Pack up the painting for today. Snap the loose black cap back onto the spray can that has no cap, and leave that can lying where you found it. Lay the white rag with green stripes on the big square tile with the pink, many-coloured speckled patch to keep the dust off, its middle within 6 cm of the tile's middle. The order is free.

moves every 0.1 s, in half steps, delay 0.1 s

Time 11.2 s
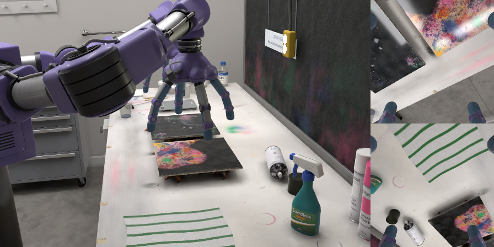C519 R501587507500600500466500594195t500390679i609500679m500609679r391500679 L484597644500600500534500406195t500610679i610500679m500390679r390500679

hold
Ri503500499r497500499
Ri513500494r487500494
Ri523500489r477500489
Ri526500486r474500486
Ri522500486r478500486
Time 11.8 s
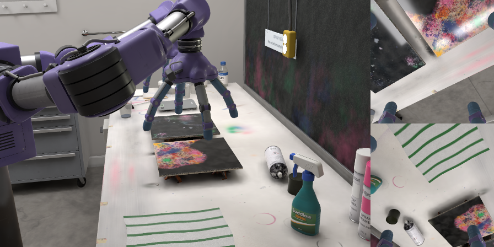C519 R501587507500600500466500594195t500390679i626500672m500609679r374500672 L484597644500600500534500406195t500610679i610500679m500390679r390500679

Ri516500488r484500488
hold
hold
hold
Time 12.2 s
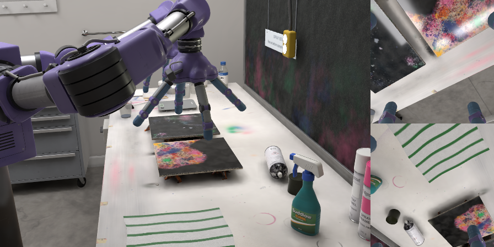C519 R501587507500600500466500594195t500390679i645500658m500609679r355500658 L484597644500600500534500406195t500610679i610500679m500390679r390500679

hold
R499500502
R498500503502498501500
R497502505503498502500
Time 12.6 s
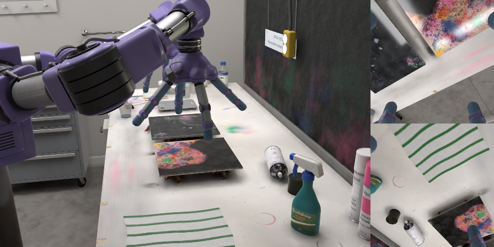C519 R501587507500600500466500594195t500390679i646500658m500609679r354500658 L484597644500600500534500406195t500610679i610500679m500390679r390500679

R495502508505498503500
R493504510504498505500
R491502513504496505500
R492502516506496506500
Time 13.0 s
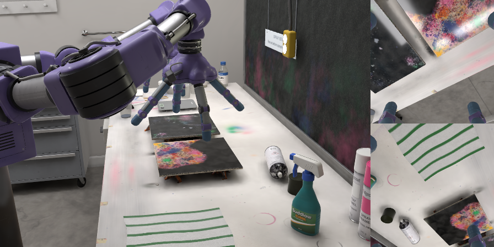C519 R500588509497600503464496593195t500390679i646500658m500609679r354500658 L484597644500600500534500406195t500610679i610500679m500390679r390500679

R490502520508496505500
R489504521510496507500
R486502525512494508500
R486502529512494510500
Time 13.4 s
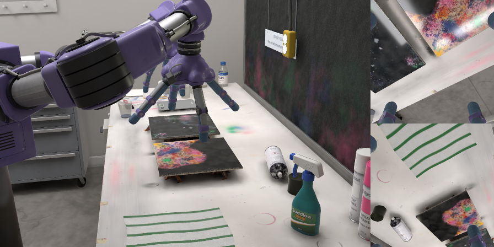C519 R497588514492599508462489592195t500390679i646500658m500609679r354500658 L484597644500600500534500406195t500610679i610500679m500390679r390500679

R485500531512496510500
R483500534515498510500
R483498537517498511500
R481496540518498512500
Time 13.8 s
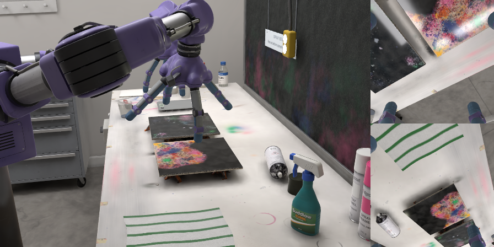C519 R493588521485597517460478589195t500390679i646500658m500609679r354500658 L484597644500600500534500406195t500610679i610500679m500390679r390500679

R481494545520500513500
R481492547522502514500
R485490550522502514500
R485486552523504512500
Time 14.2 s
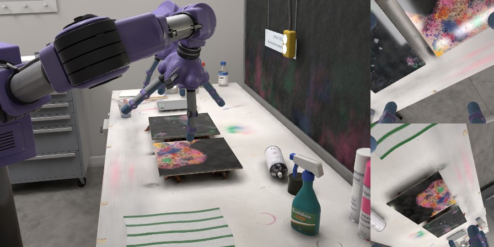C519 R489587530476592530463462585195t500390679i646500658m500609679r354500658 L485597644500600500534500406195t500610679i610500679m500390679r390500679

R489482555525508514500
R490480556525510516500
R493478559525512516500
R497476560525516514500
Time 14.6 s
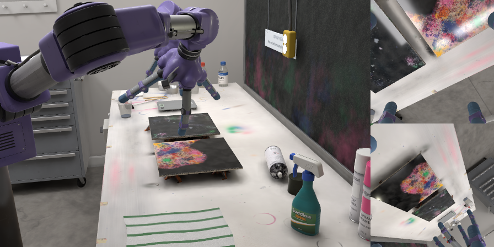C519 R486583542468583546472446579195t500390679i646500658m500609679r354500658 L484597644500600500534500406195t500610679i610500679m500390679r390500679

R504474560525518514500
R509472560525520516500
R515472562525522516500
R521472559524524515500
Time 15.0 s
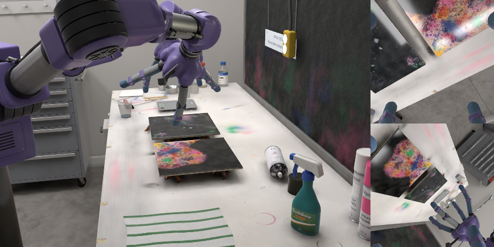C519 R487577555467571563489431572195t500390679i646500658m500609679r354500658 L484597644500600500534500406195t500610679i610500679m500390679r390500679

R528472556524528515500
R535472553521530516500
R540476549519532515500
R546478547517534514500
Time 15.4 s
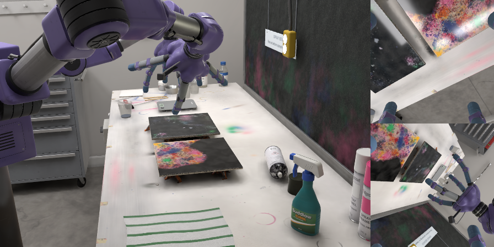C519 R493571567474557578510422561195t500390679i646500658m500609679r354500658 L485597644500600500534500406195t500610679i610500679m500390679r390500679

R549482541516536515500
R555486536515536517500
R558492532514536516500
R562496526509538515500
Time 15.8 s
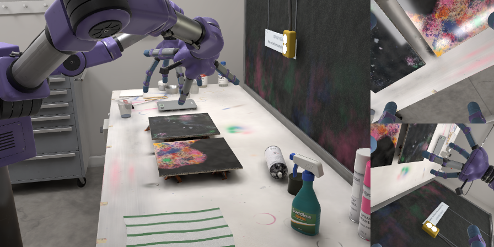C519 R504567576489546588534419547195t500390679i646500658m500609679r354500658 L484597644500600500534500406195t500610679i610500679m500390679r390500679

R564500520507538514500
R562504514506538513500
R561512509505538515500
R562516504503538514500
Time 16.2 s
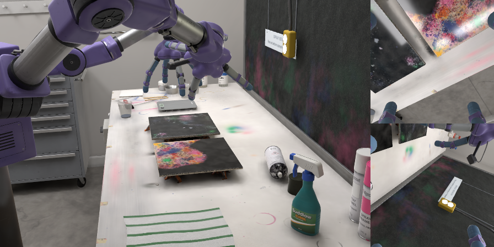C519 R518567580508542590553422532195t500390679i646500658m500609679r354500658 L484597644500600500534500406195t500610679i610500679m500390679r390500679

R560520499500538514500
R556524494499536513500
R553526489497536512500
R550528485497534512500
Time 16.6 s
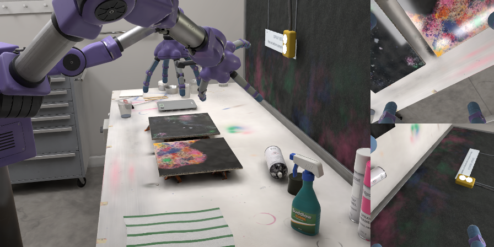C519 R530572579526544586568428516195t500390679i646500658m500609679r354500658 L484597644500600500534500406195t500610679i610500679m500390679r390500679

R544530483495532511500
R541532481495530511500
R536530478493530510500
R531530477493528510500
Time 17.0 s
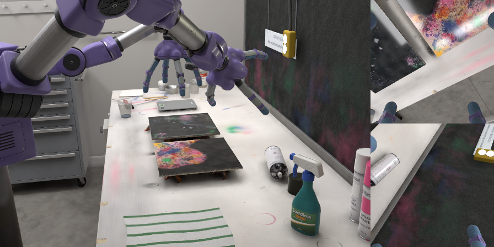C519 R540578576540549577576435502195t500390679i646500658m500609679r354500658 L484597644500600500534500406195t500610679i610500679m500390679r390500679

R527530477493526510500
R524530477493524510500
R520528477492522509500
R516526479493518507500
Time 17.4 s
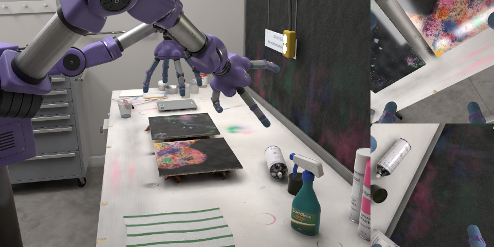C519 R546585570549556567580441490195t500390679i646500658m500609679r354500658 L484597644500600500534500406195t500610679i610500679m500390679r390500679

R513522480493516507500
R511522483494516506500
R507518485494514506500
R506516487497510505500
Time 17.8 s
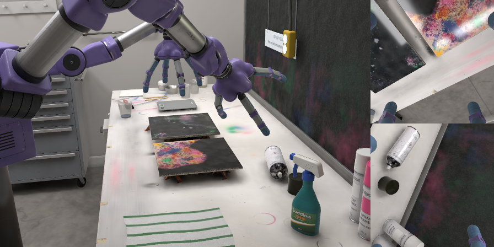C519 R549590566554561558581444483195t500390679i646500658m500609679r354500658 L484597644500600500534500406195t500610679i610500679m500390679r390500679

R506512487497508505500
R504510491498506503500
R502506497497504501500
hold
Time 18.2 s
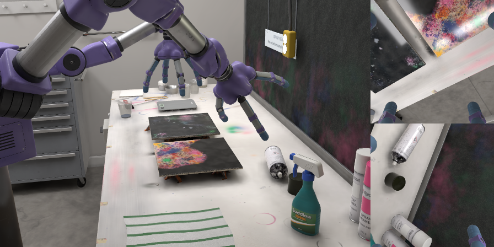C519 R550592564555563554582446480195t500390679i646500658m500609679r354500658 L484597644500600500534500406195t500610679i610500679m500390679r390500679

hold
hold
R509518508497500505500t500510500m500491500
R520534520493502507500t500512500m500488500
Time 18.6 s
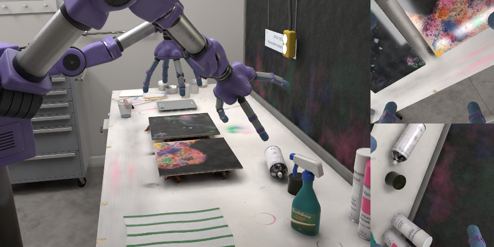C519 R550593564555564553582446480195t500391679i646500658m500609679r354500658 L484597644500600500534500406195t500610679i610500679m500390679r390500679

R525544528493502507500t500511500m500489500
R523544527493500507500t500508500m500489500
R518532516494498506500t500506500m500489500
R511514509t500505500m500489500
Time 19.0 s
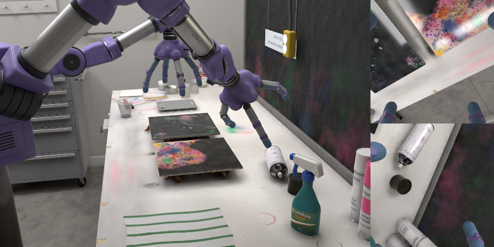C519 R555602569552570550585450482169t500405679i646500658m500594679r354500658 L484597644500600500534500406195t500610679i610500679m500390679r390500679

R502502501500500500500t500505500m500489500
Rt500507500m500489500
Rt500508500m500489500
Rt500508500m500489500
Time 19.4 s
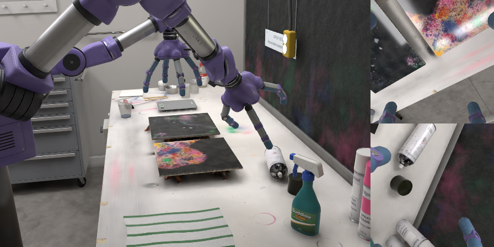C519 R556603569551570549585450483148t500413679i646500658m500580679r354500658 L484597644500600500534500406195t500610679i610500679m500390679r390500679

Rt500508500m500489500
Rt500508500m500489500
R502500501t500508500m500488500
Rt500508500m500488500
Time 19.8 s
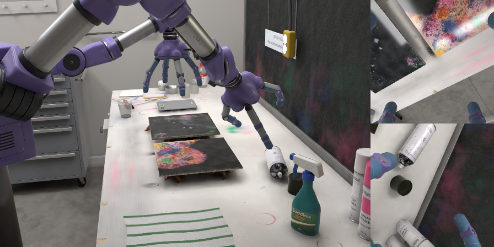C519 R556603569551570549585450483125t500423679i646500658m500568679r354500658 L484597644500600500534500406195t500610679i610500679m500390679r390500679

R500500500t500508500m500488500
Rt500511500m500494500
Rt500512500m500495500
Rt500512500
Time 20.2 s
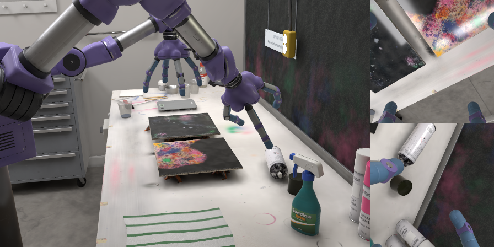C519 R556603569551570549585450483102t500434679i646500658m500556679r354500658 L484597644500600500534500406195t500610679i610500679m500390679r390500679

Rt500502499m500496499
R501500498t500509498i498500502m500484496r502500502
R500500496t500502500i499500500m500498500r501500500
R501500491t500511498i498500502m500489497r502500502
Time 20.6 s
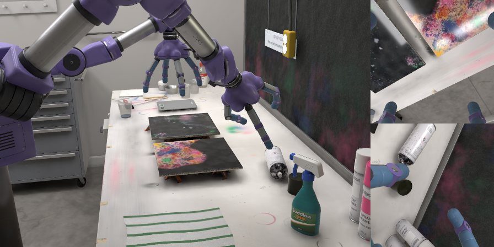C519 R556603569551570549585450483083t500444678i645500658m500547677r355500658 L484597644500600500534500406195t500610679i610500679m500390679r390500679

R503500488500502500500t500501501i502500498m500508502r498500498
R505500482
R504500479499502502500i503500497r497500497
R505500474497504501500i503500497r497500497
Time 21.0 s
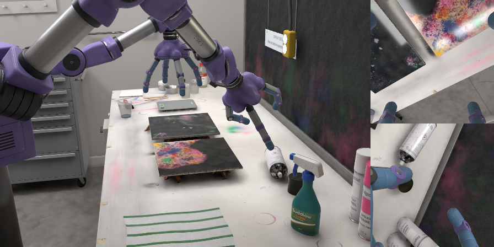C519 R557603566552570549585450482085t500447679i644500660m500551679r356500660 L484597644500600500534500406195t500610679i610500679m500390679r390500679

R506502473
R505502470500504500500i504500496r496500496
R506504466499504502500
R504504464497504501500
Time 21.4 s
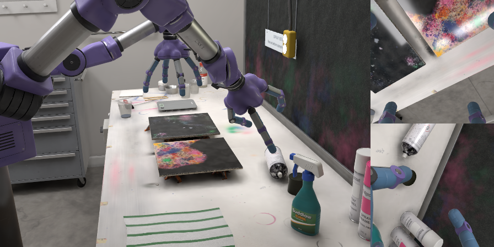C519 R558603560553571547584450480087t500447679i643500660m500553679r357500660 L484597644500600500534500406195t500610679i610500679m500390679r390500679

R504504464497504501500
R502506463499504502500
R501508462499504502500
R499510461
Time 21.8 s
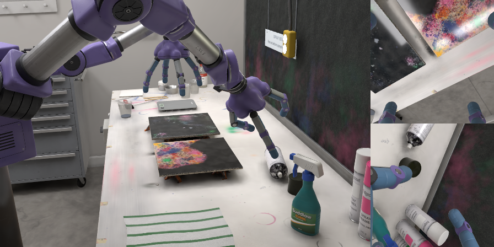C519 R559604552553572545584451479087t500447679i643500660m500553679r357500660 L484597644500600500534500406195t500610679i610500679m500390679r390500679

R498510463499504502500
R497512465
R495512468
R493514470499502502500
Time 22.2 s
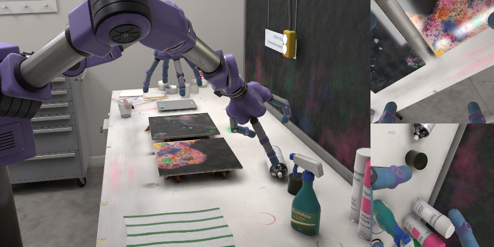C519 R558607544554573543584451477087t500447679i643500660m500553679r357500660 L484597644500600500534500406195t500610679i610500679m500390679r390500679

R491514473
R489516476
R487516480500502500500
R486516484
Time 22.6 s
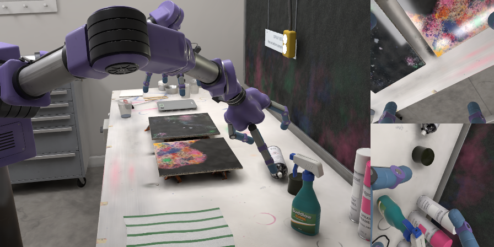C519 R556610539553573543584452477087t500447679i643500660m500553679r357500660 L484597644500600500534500406195t500610679i610500679m500390679r390500679

R486514489
R485516493502500501500
R485514497502498501500
R482512502
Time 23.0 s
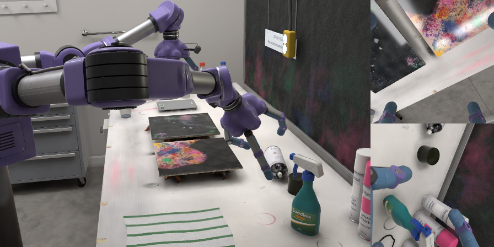C519 R553613537553573543585452476087t500447679i643500660m500553679r357500660 L484597644500600500534500406195t500610679i610500679m500390679r390500679

R480510506501498498500
R482510510
R482508512503498499500
R480506516501496498500
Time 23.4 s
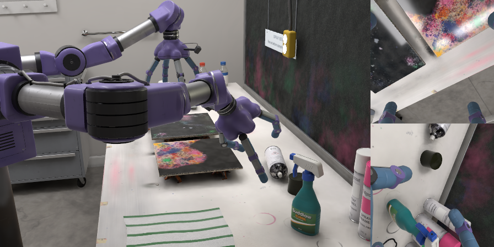C519 R549615538553572544584452477087t500447679i643500660m500553679r357500660 L485597644500600500534500406195t500610679i610500679m500390679r390500679

R482504517504496498500
R483502520
R480498523504498498500
R480496523502496497500
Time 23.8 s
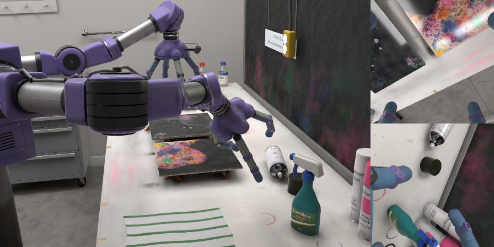C519 R545615542553571546584451478087t500447679i643500660m500553679r357500660 L485597644500600500534500406195t500610679i610500679m500390679r390500679

R483496522504496498500
R484494525
R484492525501498498500
R485492524502496497500
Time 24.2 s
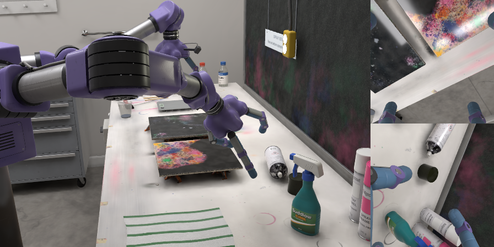C519 R541614547554569549584450478087t500447679i643500660m500553679r357500660 L484597644500600500534500406195t500610679i610500679m500390679r390500679

R486490522504496498500
R486490522502498497500
R487490520502498497500
R488490518
